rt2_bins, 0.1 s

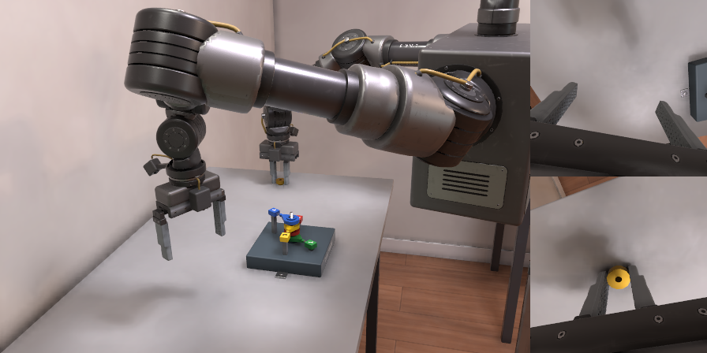R 660 -287 15, 0 0 -100, -99 -17 0, 29. L 480 340 162, 0 0 -100, -28 -96 0, 110. Camera -90 982 626, 50 -78 -38, -85 -52 -5

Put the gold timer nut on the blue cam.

0 127 129 138 128 128 130 255 128 128 128 128 128 128 1
